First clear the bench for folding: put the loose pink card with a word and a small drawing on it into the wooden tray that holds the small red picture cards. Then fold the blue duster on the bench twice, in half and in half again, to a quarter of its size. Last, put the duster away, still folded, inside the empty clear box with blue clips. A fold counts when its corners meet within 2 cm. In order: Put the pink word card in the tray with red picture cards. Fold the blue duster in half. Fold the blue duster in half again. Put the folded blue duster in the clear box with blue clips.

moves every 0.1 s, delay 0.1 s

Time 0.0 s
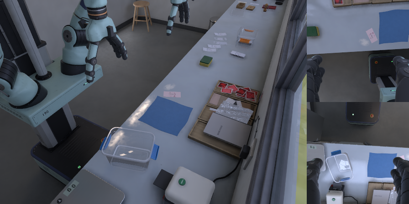C541 R457599416500600500550500587152t500408677i515590678m485590678e368532412 L530599510500600500450500413152t500592677i515409678m485409678e447541538

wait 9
L500501499
L499510496500498500500t500496500i500504500m500504500
L498519492500496500500t500493500i500508500m500508500
L497523491500495500500t500490500i500510500m500510500
L497523491500494500500t500490500i500510500m500510500
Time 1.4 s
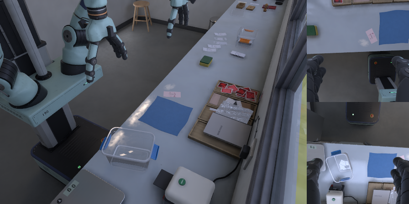C541 R457599416500600500550500587152t500408677i515590678m485590678e368532412 L530603508500600500453500412152t500588677i515414678m485414678e447541538

L497523491501494500500t500491500i500510500m500510500
L498523490501495499500t500493500i500510500m500510500
L498524490500495499500t500494500i500511500m500511500
L498523491500495500500t500494500i500511500m500511500
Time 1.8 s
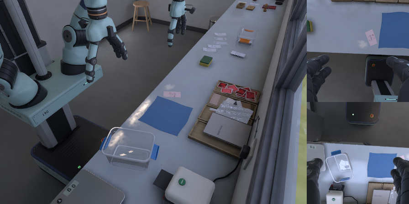C541 R457599416500600500550500587152t500408677i515590678m485590678e368532412 L529613504500600501460501408127t500576677i515427678m485427678e447541538

L498523492500494500500t500493500i500511500m500511500
L498523491500495499500t500493500i500511500m500511500
L497523491500495499500t500492500i500511500m500511500
L497523491500495500500t500492500i500511500m500511500
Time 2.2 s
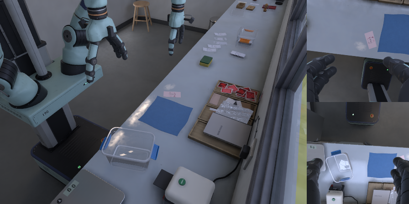C541 R457599416500600500550500587152t500408677i515590678m485590678e368532412 L528623500500600501467501405106t500568677i515440678m485440678e448542536

L498524491500494500500t500491500i500512498m500512498
L497524490500494500500t500491499i500512492m500512492
L497522491500495500500t500491500i500512488m500512488
L497522491500495500500t500491500i500505493m500505493
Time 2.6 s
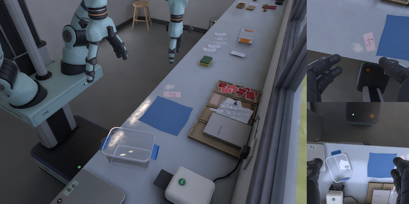C541 R457599416500600500550500587152t500408677i515590678m485590678e368532412 L527634496500600502476502403080t500558677i515455676m485455676e450543534

L498524490500495499500t500491497i500504493m500504493
L498524490500495499500t500490491i500503493m500503493
L497523491500495500500t500489487i500503494m500503494
L497523491500494500500t500489490i500501499m500501499
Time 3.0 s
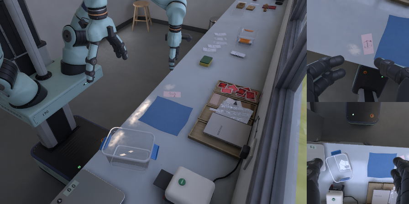C541 R457599416500600500550500587152t500408677i515590678m485590678e368532412 L526644492500600502483502402060t500546674i515464665m485464665e452545531

L498523491500494500500t500488498i500507498m500507498
L498524492500495500500t500501499i500500499m500500499
L498525492500497499500t500501496i500499500m500499500
L498526491500498499500t500504496i500496500m500496500e509508495
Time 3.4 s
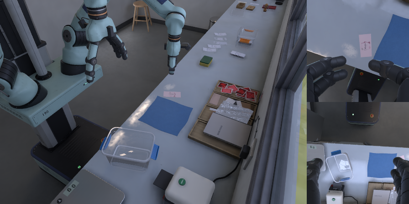C541 R457599416500600500550500587152t500408677i515590678m485590678e368532412 L525654489500600502491502400043t500534665i515468661m485468661e455548528

L497527491i500498500m500498500
L498528492500499500500t500500499
L498529492
L498528492
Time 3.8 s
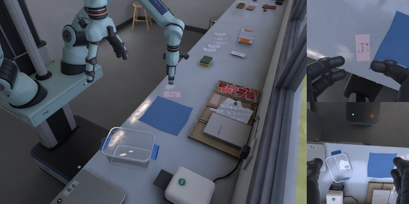C541 R457599416500600500550500587152t500408677i515590678m485590678e368532412 L524666485500600503493503400050t500537661i515465661m485465661e459552525

L498528492
L498527493
L499517496
hold
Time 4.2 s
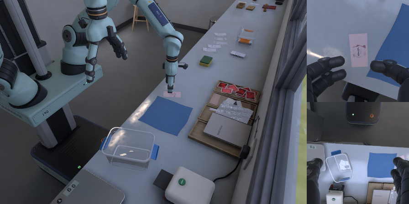C541 R457599416500600500550500587152t500408677i515590678m485590678e368532412 L523678482500600503493503400050t500537660i515464661m485464661e463557521

L500499500
hold
L500502500t500499499
L500510501t500499498i500501499m500501499
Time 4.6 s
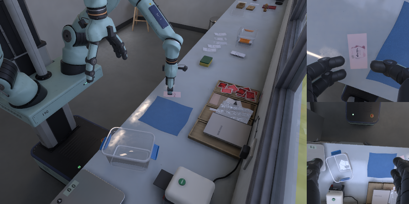C541 R457599416500600500550500587152t500408677i515590678m485590678e368532412 L523679481500600503493503400050t500537660i515464661m485464661e464557520

L500519502
L500521501t500500499
L500518501
L500513500
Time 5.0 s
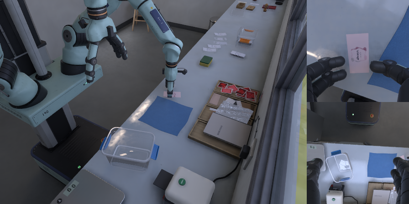C541 R457599416500600500550500587152t500408677i515590678m485590678e368532412 L523686482500600503493503400048t500536659i515465661m485465661e466560519

L499511500
L499507500
hold
hold
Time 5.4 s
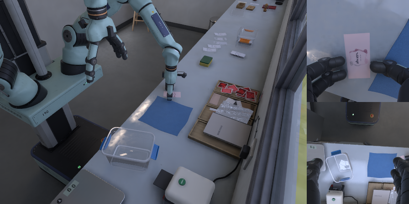C541 R457599416500600500550500587152t500408677i515590678m485590678e368532412 L523690482500600503493503400048t500536658i515465660m485465660e468562518

L500503500
L500505500
L500506500t500501501
hold
hold
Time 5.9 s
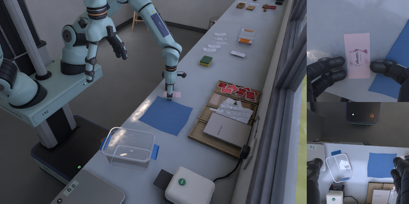C541 R457599416500600500550500587152t500408677i515590678m485590678e368532412 L523690482500600502493502400048t500536658i515465660m485465660e468563518

L500505501t500497501i500504500m500504500
L500504501t500496501i500505500m500505500
hold
L500504501t500496501i500505500m500505500
Lt500498501i500505500m500505500
Lt500498500i500501500m500501500
Lt500496499i500502499m500502499
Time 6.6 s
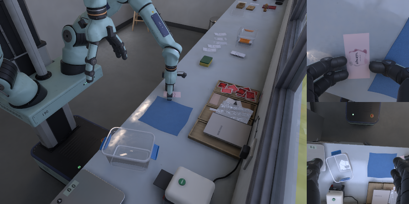C541 R457599416500600500550500587152t500408677i515590678m485590678e368532412 L523690482500600502493502400042t500534658i515470660m485470660e468563518

hold
L500503501
L500499501
L500493501
L500485501
L503479500e495492507
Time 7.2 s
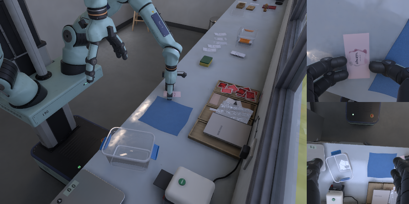C541 R457599416500600500550500587152t500408677i515590678m485590678e368532412 L523689482500600502493502400042t500533658i515469660m485469660e467562518

L516475502500502497500
L531472504500504494500
L540470504500504493500
L543472505499504493500
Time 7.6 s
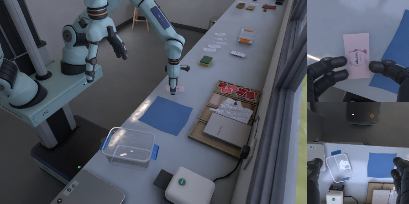C541 R457599416500600500550500587152t500408677i515590678m485590678e368532412 L530679483505600502491503400042t500533658i515469660m485469660e465559521

L546478506499505492500
L548485506499506490500
L550493506499506489500
L551498506499506489500
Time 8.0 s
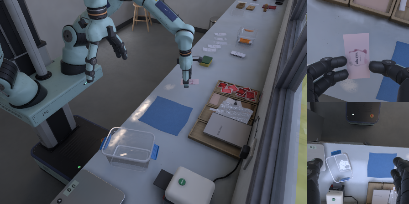C541 R457599416500600500550500587152t500408677i515590678m485590678e368532412 L550669485516599500484503401042t500533658i515469660m485469660e468562522

L552501507499506490500
L552501507499506489500
L552502507499505489500
L552502506499505489500
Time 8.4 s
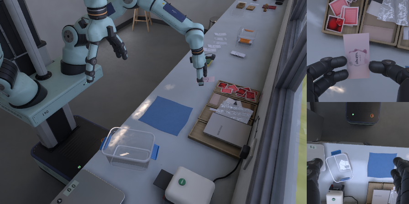C541 R457599416500600500550500587152t500408677i515590678m485590678e368532412 L572669487530595497476505403042t500533658i515469660m485469660e474571522

L552501506499506489500
L551502507499506489500
L544507506499505490500
L535513503499504492500
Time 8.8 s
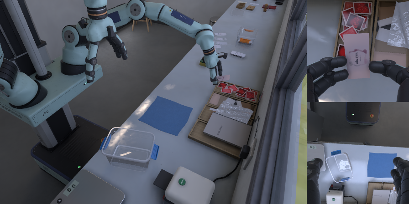C541 R457599416500600500550500587152t500408677i515590678m485590678e368532412 L594669490543590493469508405042t500533658i515469660m485469660e482586522

L523517500499502495500
L514519499
L508519498
L506518498
